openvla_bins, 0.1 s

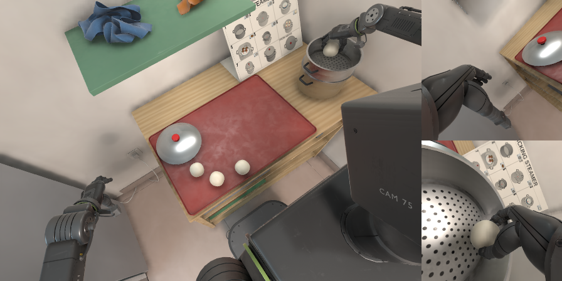R 519 -396 843, 28 26 93, -78 -50 37, 49, tips 12 9 105, 20 72 106, 6 70 105, -9 36 47, -18 35 42. L -309 169 620, 9 37 92, 42 83 -38, 81, tips 13 10 103, 18 -89 104, 3 -90 105, -11 -90 102, -24 -88 86. Base. Camera 793, -13 -45 -89

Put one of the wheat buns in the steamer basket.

129 130 133 128 128 128 109 128 128 128 128 128 128 128 128 128 128 128 128 128 128 128 128 128 128 128 128 128 255 128 128 128 128 128 128 128 128 128 128 128 128 128 128 128 128 128 128
